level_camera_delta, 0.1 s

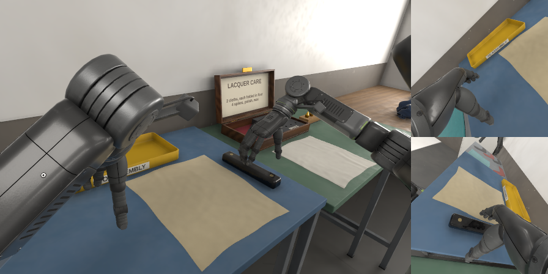R 204 378 692, 1 100 -10, -87 -4 -48, 96, tips 15 -12 123, 21 106 124, 4 106 125, -13 107 122, -28 104 102. L -135 284 347, 0 100 0, 63 0 -77, 96, tips 15 12 123, 21 -106 124, 4 -106 125, -13 -107 122, -28 -104 102. Base. Camera 432, 3 42 91, 100 -8 0

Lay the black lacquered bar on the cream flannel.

R476490497507482501500t500500500 L500500500500500500500 B500500500
